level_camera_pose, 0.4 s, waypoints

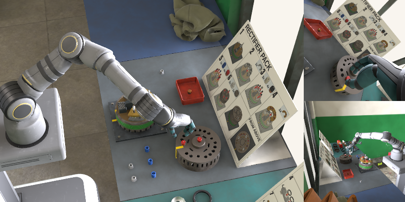R 69 1173 856, -1 100 0, 96 1 28, 26, tips 13 20 105, 20 59 105, 6 58 106. Base. Camera 1279, -2 76 65, 100 2 0
R517793464499600500596501528026t500500500i500500500m500500500 B500500500

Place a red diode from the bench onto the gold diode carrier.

R520800462500600500597500524024t500501500i500498500m500499500
